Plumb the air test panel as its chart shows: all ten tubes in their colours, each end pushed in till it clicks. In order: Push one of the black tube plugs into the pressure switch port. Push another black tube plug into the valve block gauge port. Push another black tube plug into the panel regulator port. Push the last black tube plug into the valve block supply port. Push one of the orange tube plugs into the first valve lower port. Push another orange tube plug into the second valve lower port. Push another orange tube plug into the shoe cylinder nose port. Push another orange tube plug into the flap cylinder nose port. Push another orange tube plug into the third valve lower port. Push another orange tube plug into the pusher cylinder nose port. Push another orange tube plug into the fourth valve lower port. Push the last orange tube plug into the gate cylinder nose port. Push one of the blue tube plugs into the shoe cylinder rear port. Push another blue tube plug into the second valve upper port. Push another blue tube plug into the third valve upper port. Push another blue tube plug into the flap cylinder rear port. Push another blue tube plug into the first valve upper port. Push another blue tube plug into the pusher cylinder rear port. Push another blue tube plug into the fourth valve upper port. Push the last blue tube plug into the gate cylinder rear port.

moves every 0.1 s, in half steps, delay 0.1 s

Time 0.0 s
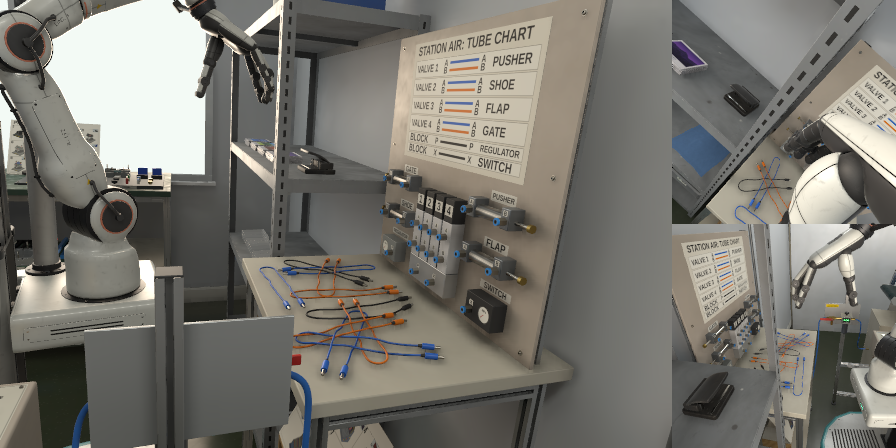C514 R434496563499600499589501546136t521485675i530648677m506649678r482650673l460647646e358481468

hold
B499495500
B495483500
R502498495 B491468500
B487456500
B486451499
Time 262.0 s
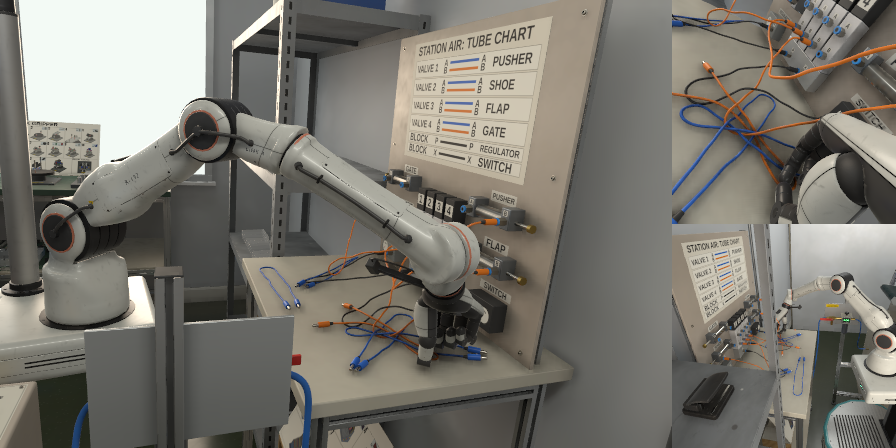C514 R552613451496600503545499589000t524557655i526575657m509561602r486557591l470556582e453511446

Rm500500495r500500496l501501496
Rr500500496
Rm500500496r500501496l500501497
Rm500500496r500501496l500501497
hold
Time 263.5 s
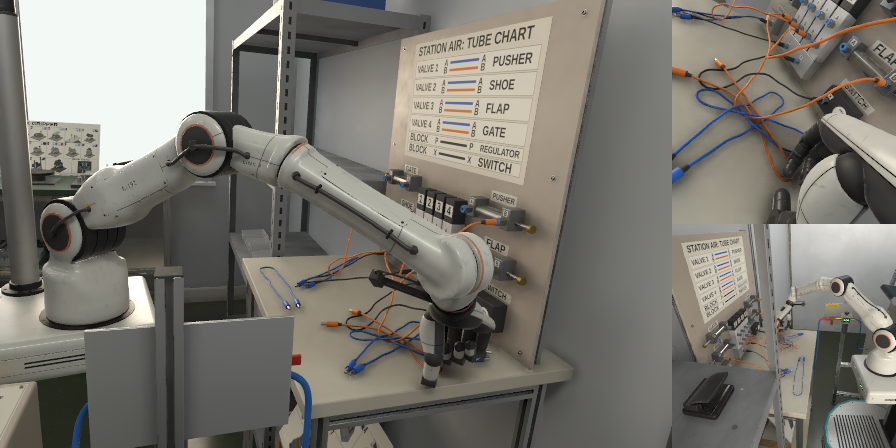C514 R553612434496600503545499589005t524548654i525588657m509562605r486557592l469556582e454517438

R498500456i500498500l501500502
R497498454i500497500
R496502455
R496506456i500497499
R496514456
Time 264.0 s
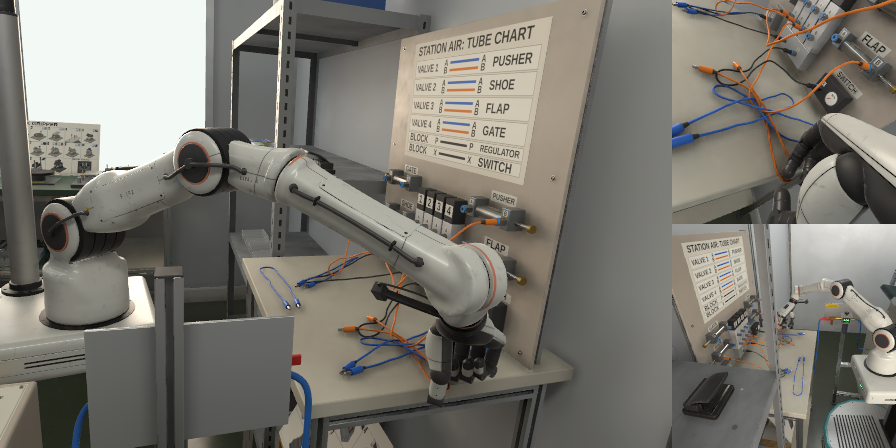C514 R553613422496600503545499589004t524548654i525586657m509562605r486557594l470556585e455524432

R496522461i500497499
R496522472
hold
hold
R498498501
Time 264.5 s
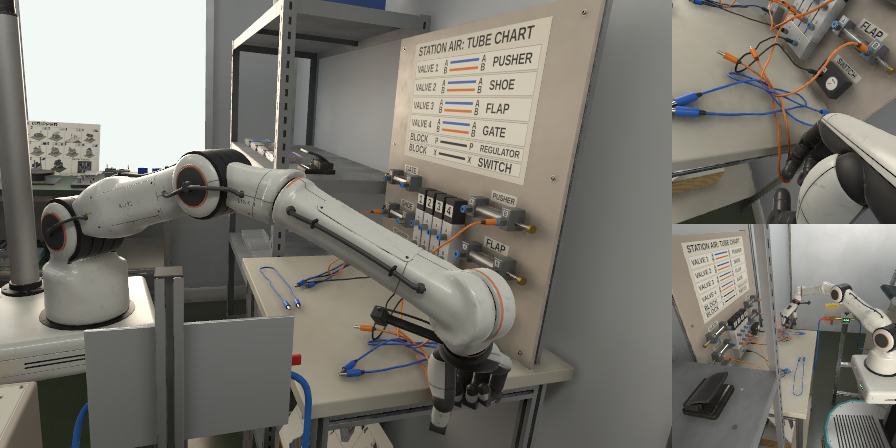C514 R552617414496600503545499589003t524549654i525584656m509562605r486557594l470556585e456529429

Ri500499500
R498498501
hold
hold
Rt500501500i500498500
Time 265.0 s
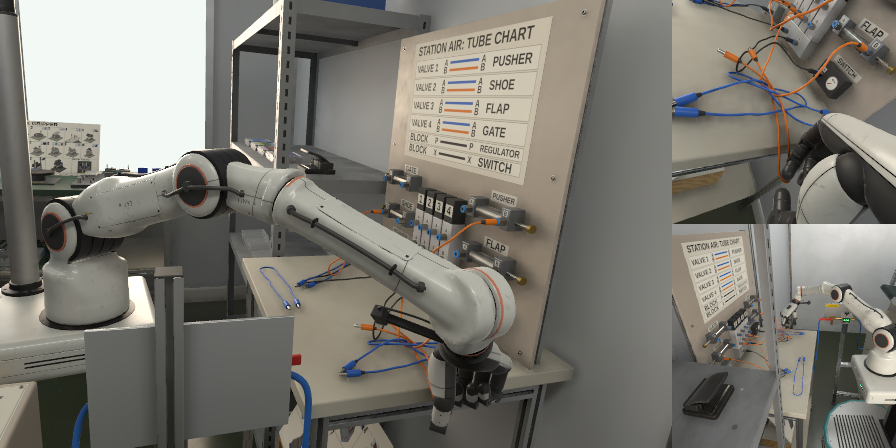C514 R552617414496600503545499589003t524549654i525584657m509562605r486557594l470556585e456530429

Rt500505500i501495500
hold
Rt500504500i501495500
Rt500503500i500495500
Rt500503500i500495500
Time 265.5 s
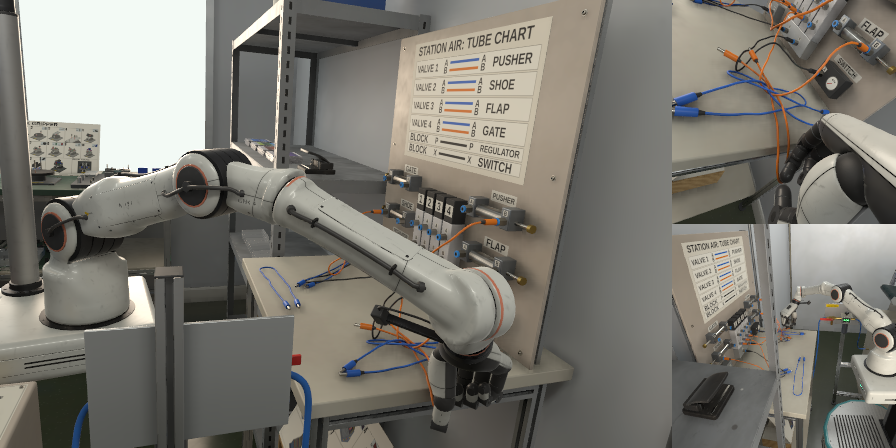C514 R552617414496600503545499589000t524554654i526579657m509562605r486557594l470556585e456530429

Rt500503500i500494499
Rt500504500i501494499
Rt500504500i501495499
Rt500505500
Rt500505499
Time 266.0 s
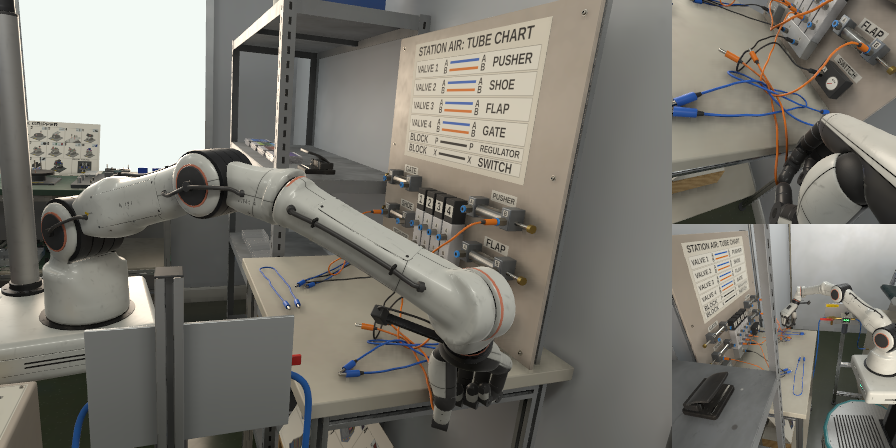C514 R552617414496600503545499589000t524557655i527574658m509562605r486557594l470556585e456529429

Rt500506499
Rt500502498
Rt501504497i501494496m500500497r500501497l500500498
Rt501507496i501492495m500499495r500500496l501500496
Ri501492495r500500496l501501496
Rm500500495r500500496l501501496
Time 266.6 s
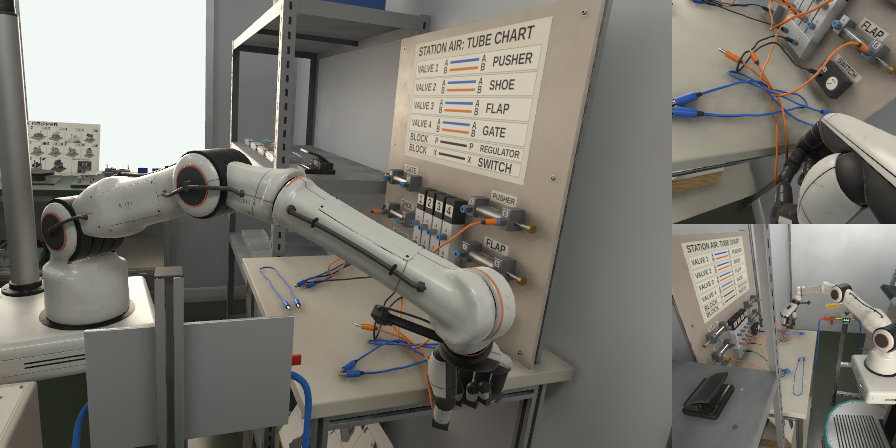C514 R552617414496600503545499589000t524558655i526574657m509562602r486557590l470556582e456530429

Rm500500495r500501496l501501497
Rm500500496r500501496l500501497
Rm500500496r500501496l500501497
Rm500500496r500501496l500501497
Rm500500496r500501496l500501497
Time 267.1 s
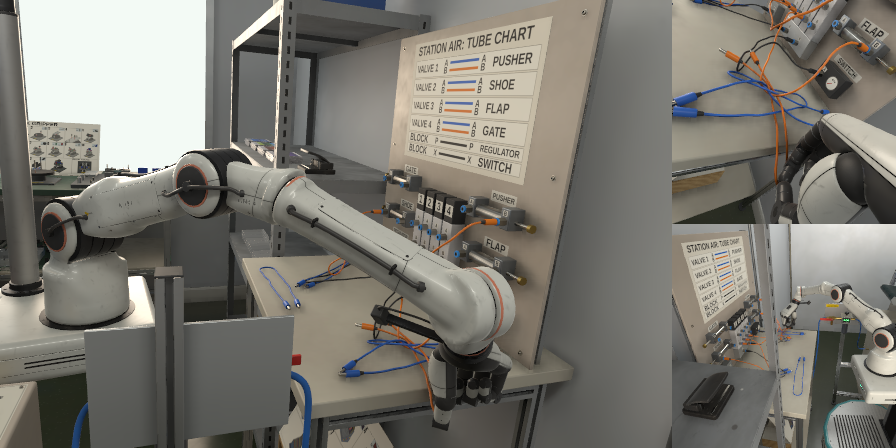C514 R552617414496600503545499589000t524558655i526574657m509562595r486558584l470558576e456529429

Rm500501496r500501497l500501497
R498496501r500502497
R497490499500502500500m500502498r499502498
R497482499498504501500r499502499l500500499
R499470498498504501500
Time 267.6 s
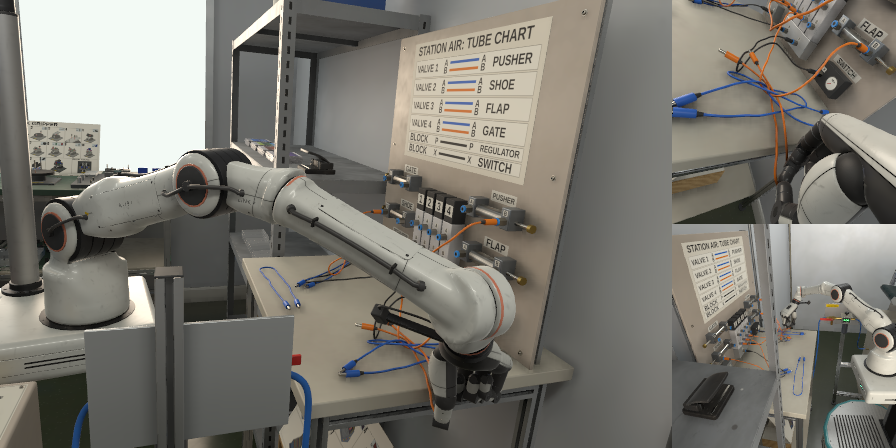C514 R552616414496600503546500589000t524558655i526574657m509564589r486560580l469559573e456528429

R499462498500506500500
R497452499500510500500
R497446503500512500500
R496444512500514500500
R496446519500514500500
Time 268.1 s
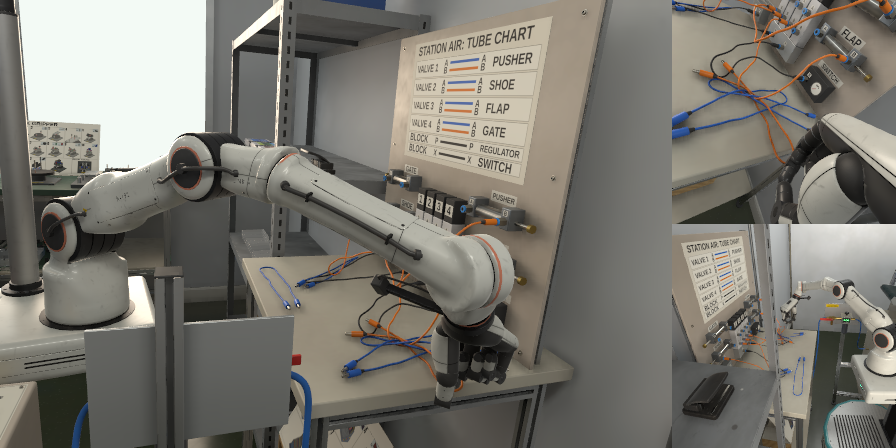C514 R553605414496600502553500585000t524558655i526574657m510564589r485561580l468559572e452520431

R495446526500514500500t501504498i501497498
R495448527500514500500t501502499i501499499m500499503r500499503l501499503
R494448528502516499500m500498506r500498505l501498505
R494448528502516499500i500498498m500499506r500498505l501498505
R494450528500516500500t500502498
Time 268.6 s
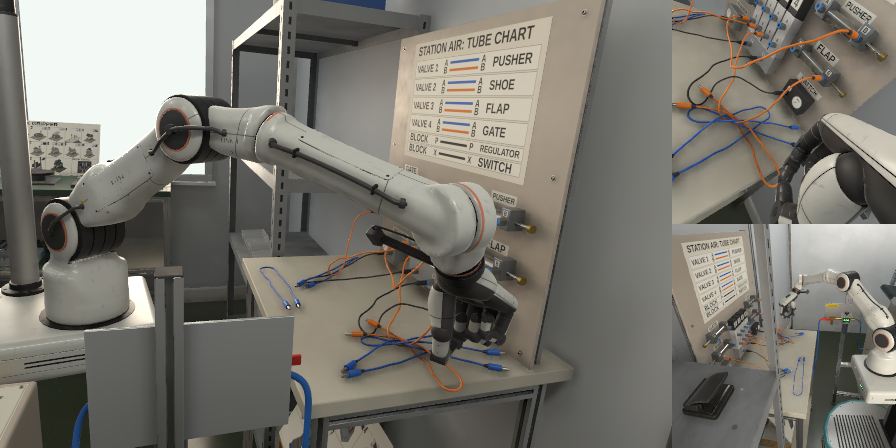C514 R552591421496600504565500576000t524558655i527575658m510562594r486559584l469557576e445507437

R495450527499516498500
R496456523499514498500
R496464517500512500500i501498499m499500501l501500500
R496476512500508500500
R497482510500506500500
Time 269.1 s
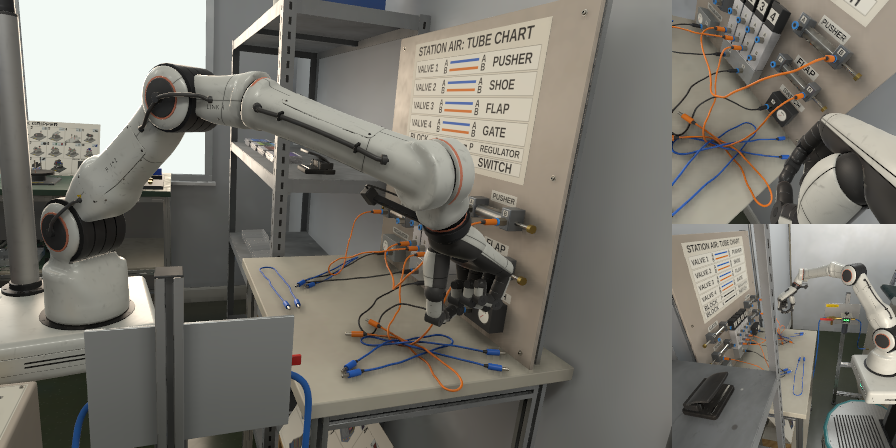C514 R551581427496600504574500567000t524558654i527575657m509563596r486559585l469557578e440499442

Rt500501499
R497496503
hold
hold
R501504497502508506500i500499499r500500501
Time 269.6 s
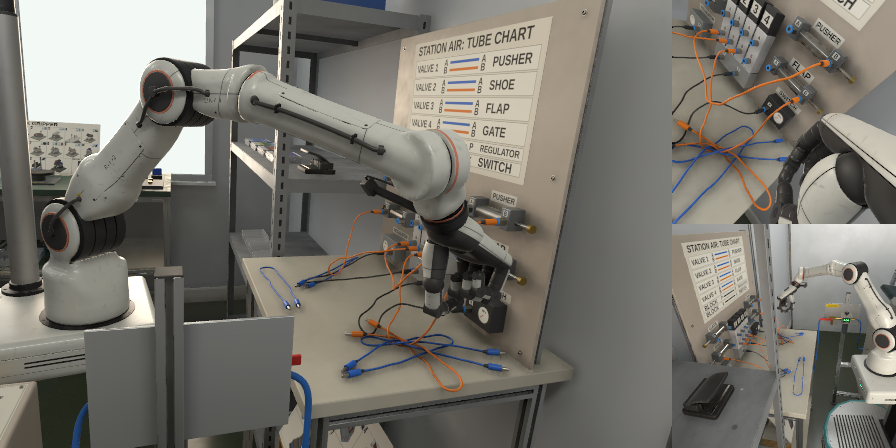C514 R551579428496600504576500565000t524558654i527575657m509563596r486559585l469557578e439498443

R504510494506520515500t500497500i499503500m500500502r500499503l501500502
R508518493509532522500t500489501i498511500m500498505r500498504l500500504
R512522491510540526500t500485501i498515500m500498506r500497505l500500504
R514524491511542528500t500489500m500499505r500499504
R513522489509544529500m500500503r500500503l500500502
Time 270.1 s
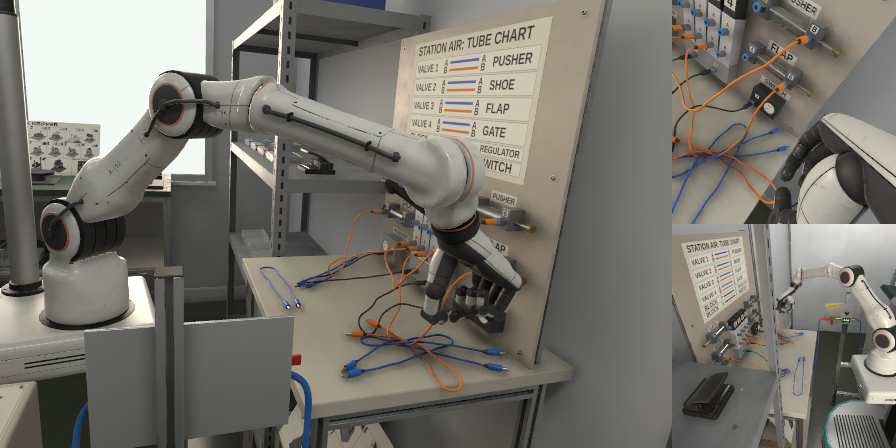C514 R553583426482598512588510547004t524548655i525586657m509561601r486556590l469557581e444503441

R511522489508546527500m500501502r500501502
R509522490508544527500t501500500m500501502r500501502l501499501
R506522489508544527500t501501500l501499501
R506524489507544525500l501499501
R507528491506546526500
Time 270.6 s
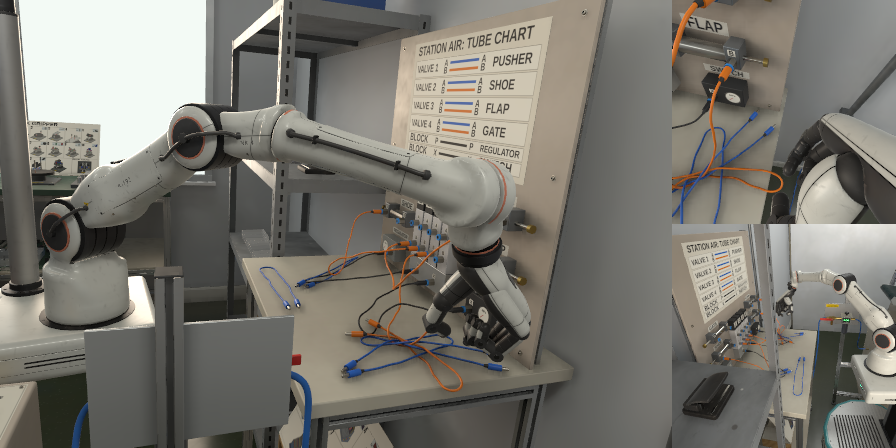C514 R555590424464587535593536505012t525543654i525592657m509561605r486557594l470556584e453516437

R506530493506546526500
R504532494506544526500
R503530492505544524500
R503526492505546524500
R503520492506546526500
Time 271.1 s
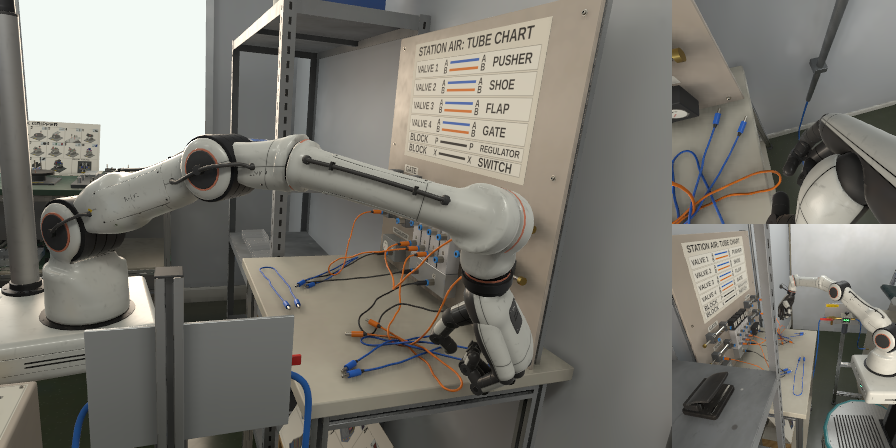C514 R557598423464575556575559469012t525543654i525592657m509562606r486557594l470555584e458527435

R503516492506546526500
R501514491505546524500
R499514492505546524500t500501501
R498518494505544524500
R496528500503536520500t500501500
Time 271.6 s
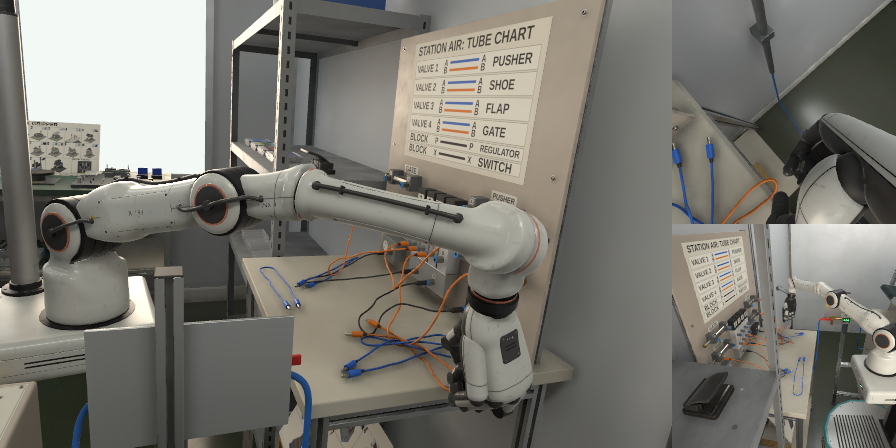C514 R560602421478565573538575446011t525544655i525592657m509562606r486557594l470555584e463542432

R494532507501526515500
R493528509499514509500
R495522508500506504500
R496512506
R497502503
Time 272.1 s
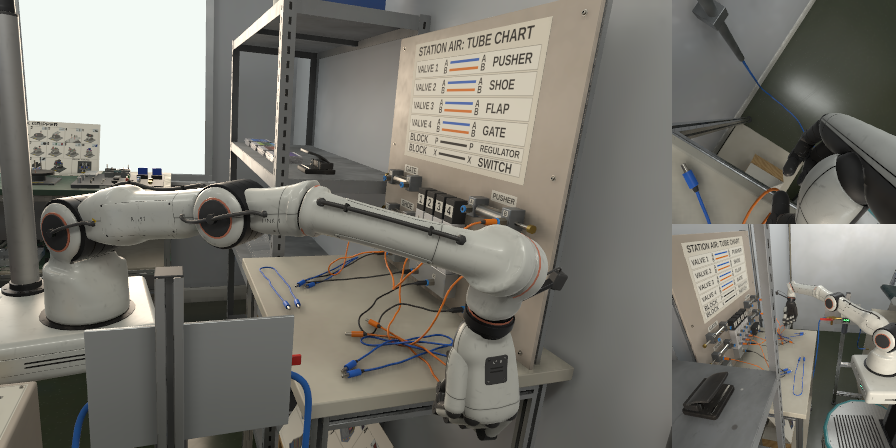C514 R560610422485562577520578441011t525545655i525592657m509562606r486557594l470555584e463542433

hold
hold
R499502503
R498506505
R495508510
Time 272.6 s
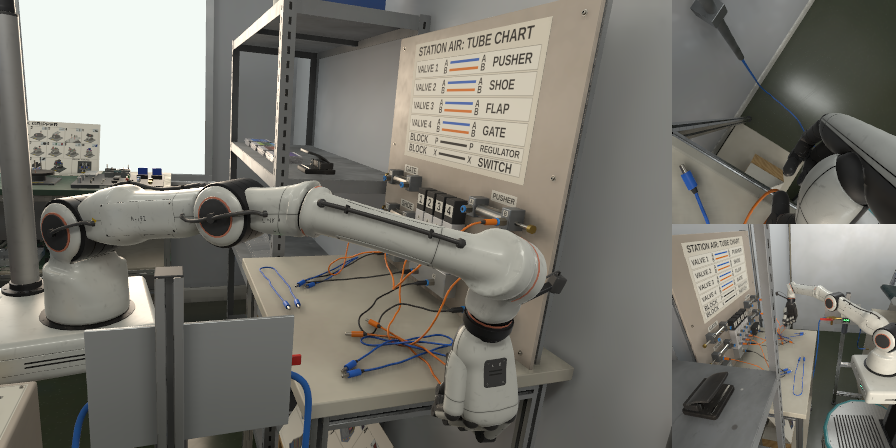C514 R560611423485562577520578441011t525545655i525592657m509562606r486557594l470555584e463541433

R494506513
R495508515
R497508514
R496508512
R496506512
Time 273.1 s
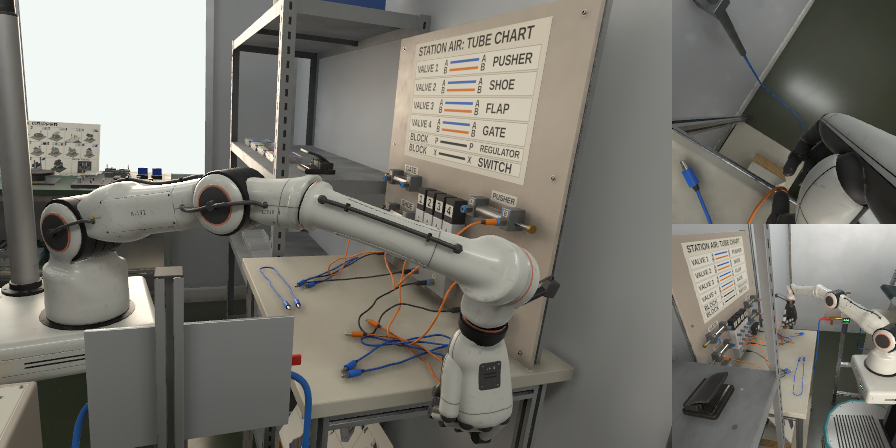C514 R559614426485562577520578441011t525545655i525592657m509562606r486557594l470555584e462536435

R497502508
R497498503
hold
Rt500501500i500499500
Rt499503500i500497500
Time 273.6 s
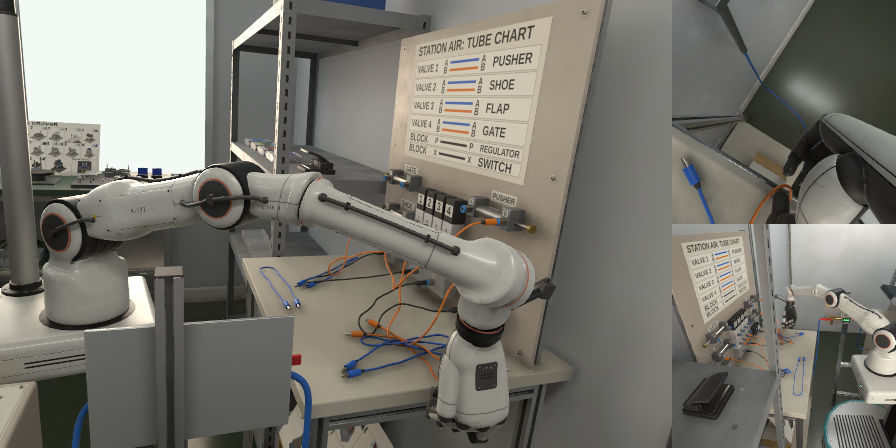C514 R559615427485562577520578441010t525545655i525592657m509562606r486557594l470555584e462535436

hold
Rt500503500i500497500
Rt500502500i500497500
Rt500502500i500497500
Rt500502500i500496500
Rt500503500i500496500
Rt500503500i501495500
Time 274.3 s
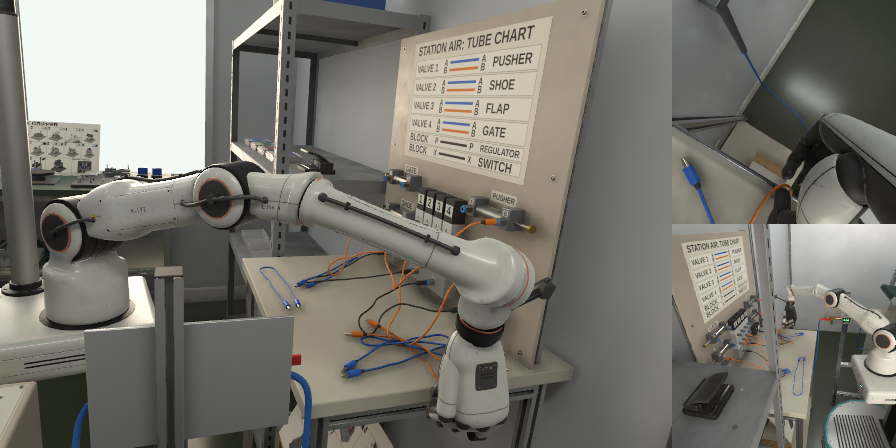C514 R559615427485562577520578441002t524550655i525585657m509561605r486557594l470555584e462535436

Rt500503500i501495499
Rt500503500i501495499
Rt500503500i500495500
Rt500504500i500495500
Rt500504500i500495500
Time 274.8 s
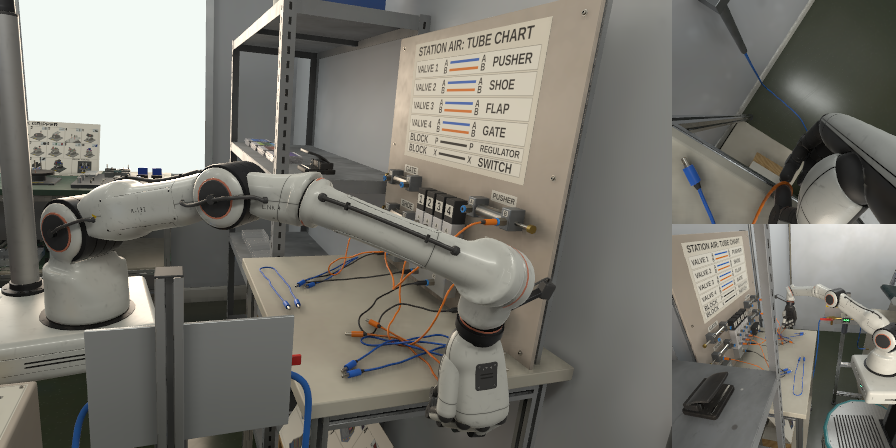C514 R559615427485562577520578441000t524554655i526578657m509561605r486557594l470555584e462535436

Rt500505499i501494499
Rt500505499i501495499
Rt501505499i501495498
Rt500505499
Rt500502498i500497498m500500499r500500499
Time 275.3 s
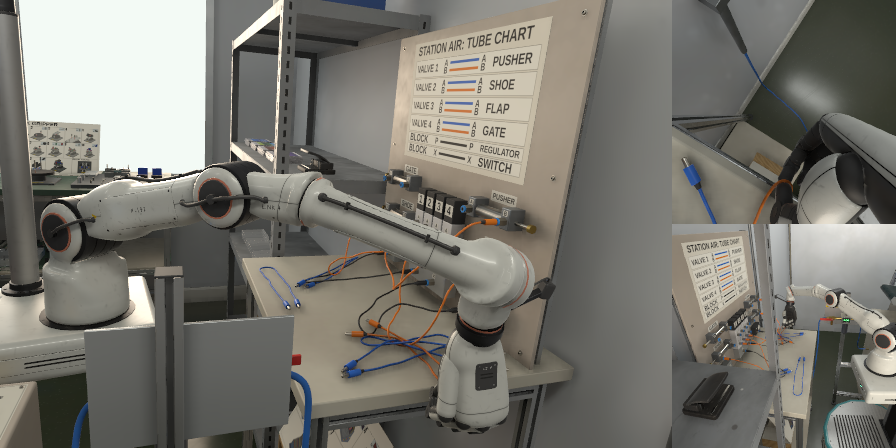C514 R559615427485562577520578441000t524558656i527574657m509561605r486557594l470555584e462535436

Rt501505497i501495497m500500496r500501496l500501497
R498494494t501507496i501493496m500499495r500500496l501500496
R499490487m500500495r500500496l501501496
R501486480m500500495r500500496l501501496
R504482477m500500496r500500496
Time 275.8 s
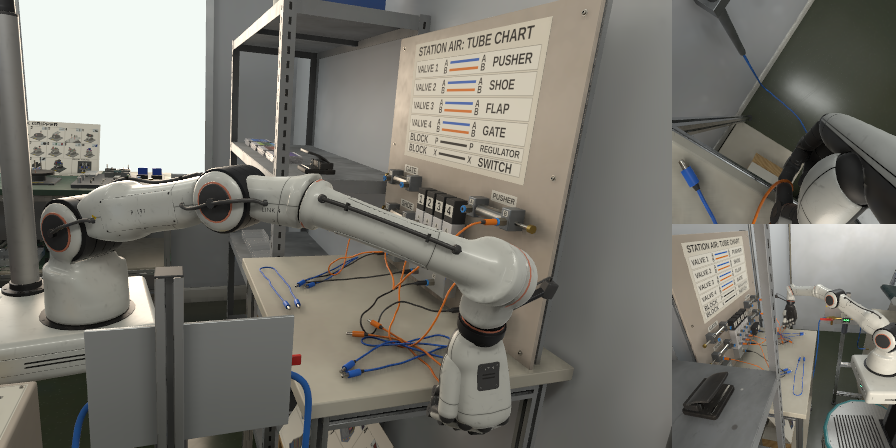C514 R559613425485562577520578441000t524558655i527573657m509561599r486557588l470557579e462538434

R504482477m500500496r500501496l500501497
R501484480m500500496r500501496l500501497e515600484
R496488489m500500496r500501496l500501497e510584488
Rm500500496r499501496l500501497e502534495
Rm500501497l500501497
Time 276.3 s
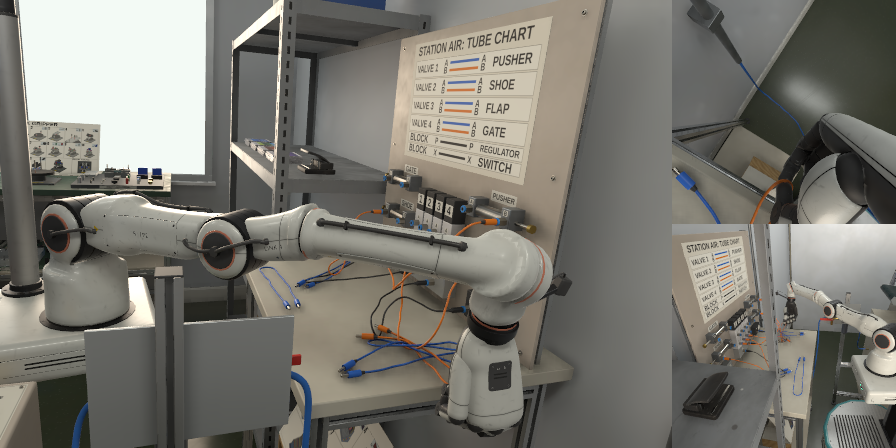C514 R561610420485563577520578440000t524558655i527573657m509561592r486558582l469558574e464555432

Rm500502498r499502498
Rm500502498
Rr500502499
Rr500502499
hold
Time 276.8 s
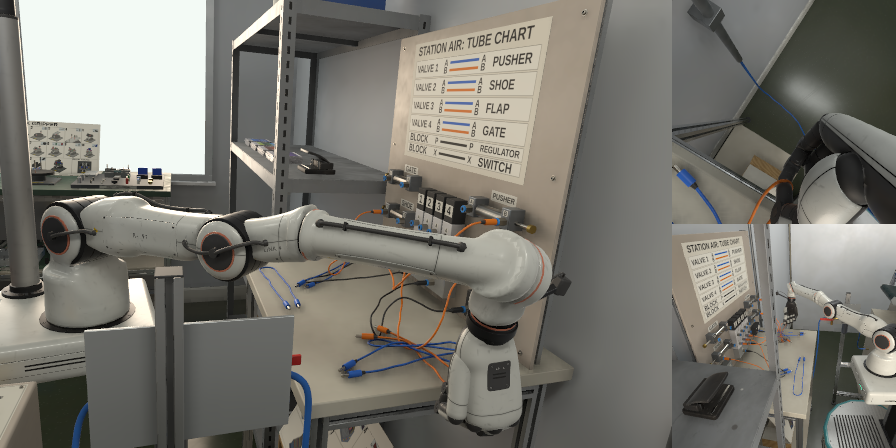C514 R560610420485562577520578441000t524558655i527573657m509564589r486561580l469559572e464555432

hold
R500490494497488493500e496486500
R501484487494476485500
R505476479492470479500e491458499
R509474477488464475500
R510468475485462472500
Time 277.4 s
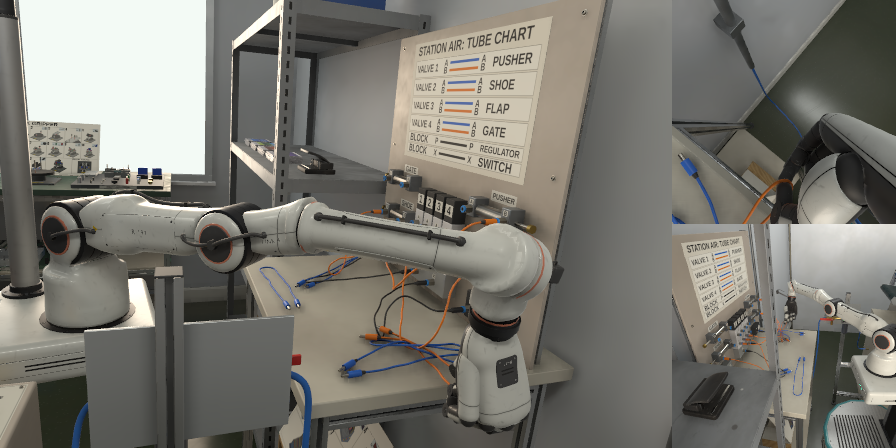C514 R561607417478567571540572444000t524558655i527573657m509564589r486561580l469559572e462546431

R509466473484460470500
R508464471482462469500
R507464474479464467500
R505462474476464466500
R503464473475466467500
